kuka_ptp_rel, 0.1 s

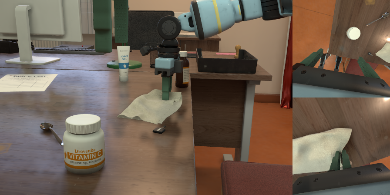R joints 118 87 -99 89 91 -74 15, 428 -598 13, 1 2 -100, -24 -97 -2, 8. L joints 138 0 -85 79 -77 98 -100, 481 -73 236, 0 0 -100, 0 -100 0, 110. Torso joints 305. Camera 378 409 283, 11 -96 -26, -99 -11 1

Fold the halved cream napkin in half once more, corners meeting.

R: PTP_REL {A1 -0.02, A2 -0.04, A3 0.02, A4 0.10, A5 -0.03, A6 0.00, A7 0.15}
R: GRIP(4.1)
